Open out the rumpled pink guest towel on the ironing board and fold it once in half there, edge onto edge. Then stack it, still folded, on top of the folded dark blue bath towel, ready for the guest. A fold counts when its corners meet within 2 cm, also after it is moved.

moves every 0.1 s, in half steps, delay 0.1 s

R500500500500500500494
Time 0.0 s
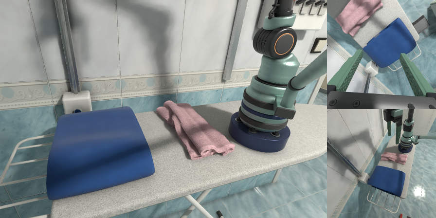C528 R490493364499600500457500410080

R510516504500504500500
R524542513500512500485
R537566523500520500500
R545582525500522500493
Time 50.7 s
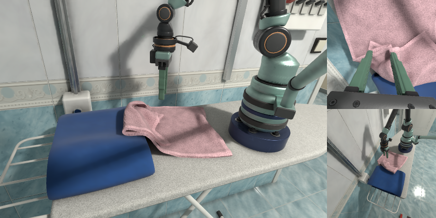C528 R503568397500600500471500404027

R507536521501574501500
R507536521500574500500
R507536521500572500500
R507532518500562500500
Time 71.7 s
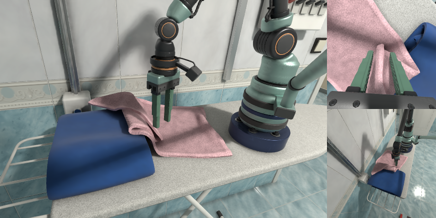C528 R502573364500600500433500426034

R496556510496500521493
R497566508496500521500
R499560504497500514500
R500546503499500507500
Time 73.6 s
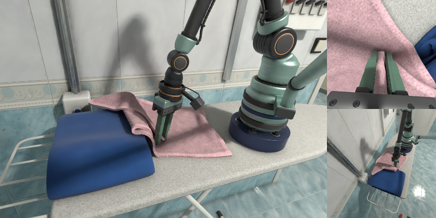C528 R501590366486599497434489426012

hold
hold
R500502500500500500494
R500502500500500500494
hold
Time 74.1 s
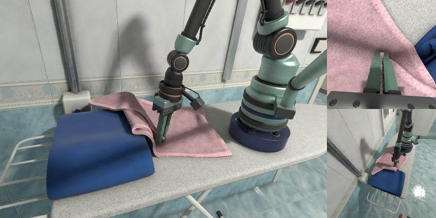C528 R501591366486599497434489426004

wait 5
R499502499
hold
R500500500
hold
R500502500
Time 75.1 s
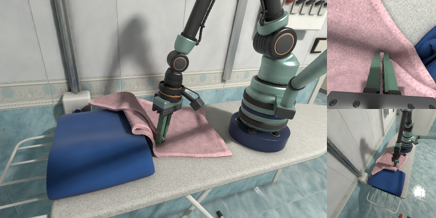C528 R501591366486599497434489426004

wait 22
R500502500
hold
hold
hold
hold
hold
hold
hold
hold
hold
R500500500
hold
hold
hold
R500502500
hold
hold
R503488497501500490500
R504472493503500483500
R504460490504500482500
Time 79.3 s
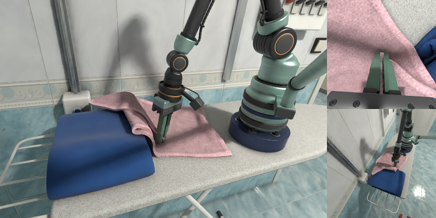C528 R502589365490600498434492426004

R503454489503500483500
R499452490
R496454490
R493460493
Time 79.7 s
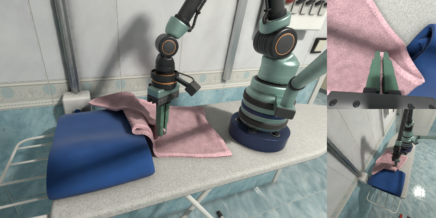C528 R502579363499600500433499426004

R493470496
R494484497
hold
R500500500
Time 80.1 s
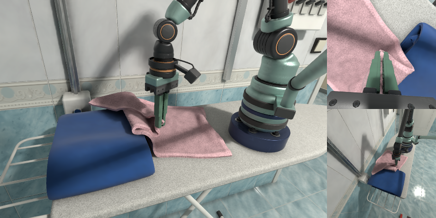C528 R501574362499600500433499426004

hold
R500496500
R494478494500502500500
R486458489500506500500
R477446483500508500500
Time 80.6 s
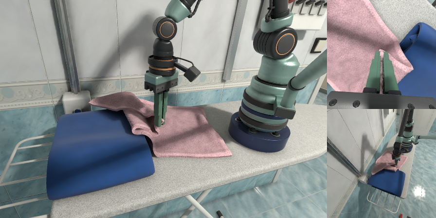C528 R500570361499600500432500426004

R472444477500510500500
R466448475500510500500
R460458472500512500500
R455466466500514500500
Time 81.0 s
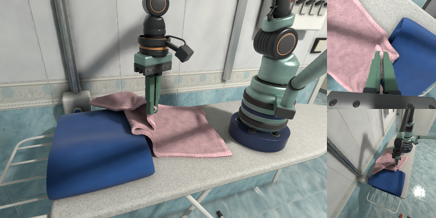C528 R494560357499600500428499431004

R449470461500516500500
R445478459500516500500
R442486456500516500500
R443498458500516500500
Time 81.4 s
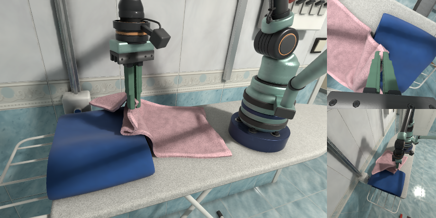C528 R482553348500600500419500441004

R446508458500516500500
R446518458499516501500
R446522458499516501500
R446526458499516501500
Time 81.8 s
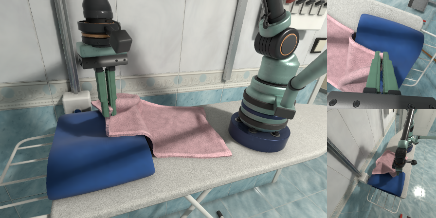C528 R470555338500600500413500451004

R446528461499516501500
R446530463499516501500
R449532463499516501500
R450536465499512501500
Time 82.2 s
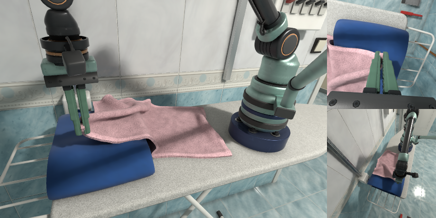C528 R460561331500600500408500461004

R450538468499508501500
R458536475
R469528483499502501500
R482516490
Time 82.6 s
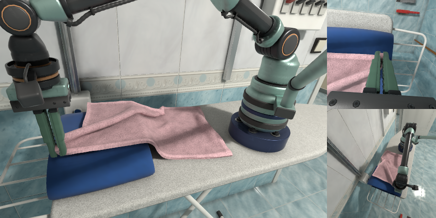C528 R450570323500600500406500467004

R493504496
hold
hold
hold
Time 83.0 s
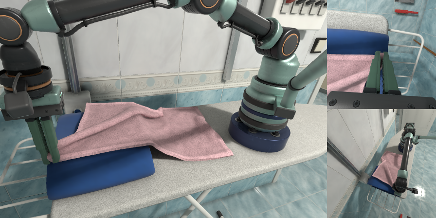C528 R448571323500600500406500467004

hold
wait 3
R500500500500500500517
hold
hold
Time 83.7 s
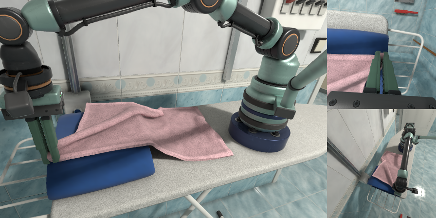C528 R448571323500600500406500467007

hold
hold
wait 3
R500476500
R500454503
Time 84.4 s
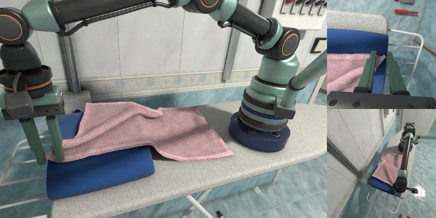C528 R448570323500600500406500467021

R499450513
R497456528500500500509
R494464559500502500500
R492468591500504500515
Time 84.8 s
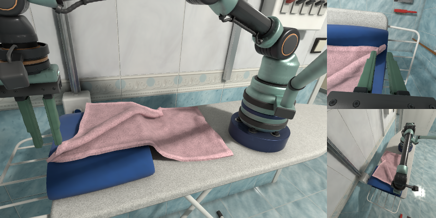C528 R448560327499600500405499467021

R490476609
R490482617500504500500
R492490613
R493498603500504500500
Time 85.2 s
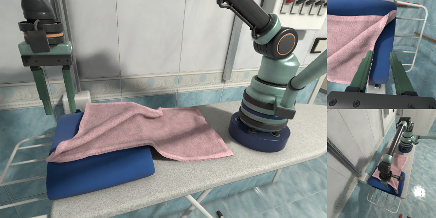C528 R445555351499600500405499470036

R495508596
R496514595501502499500
R497522593500502500500
R499528592500504500500
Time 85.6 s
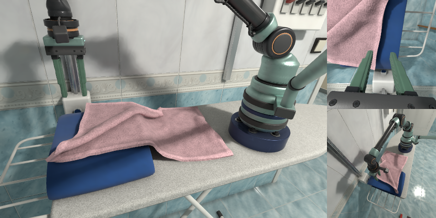C528 R444557372499600500404499472036

R499528578
R499524561
R499514533
hold
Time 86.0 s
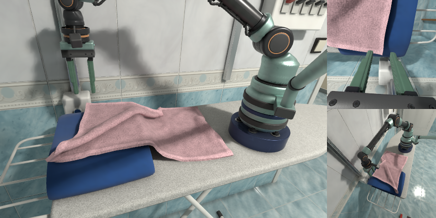C528 R444563388500600500404500474036

R500500500
hold
R501502499
R504518493
R507534490
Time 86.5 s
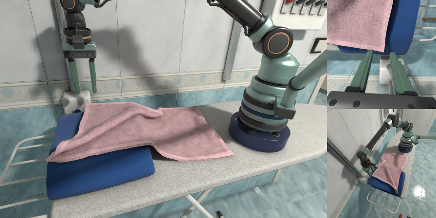C528 R444563388499600500404499474036

R506538492
R503536494
R501526499
R500518500
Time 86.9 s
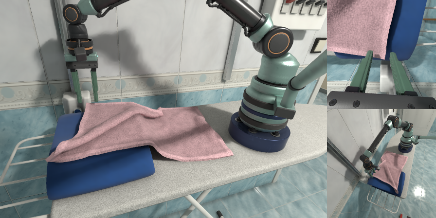C528 R445571386500600500404500473036

R500508500
hold
hold
hold
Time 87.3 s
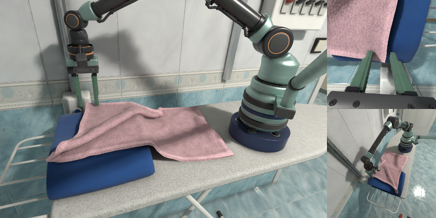C528 R445573386499600500404499473036

R500500500
R500502500
R500504500
R500506500
R500506500
R500504500
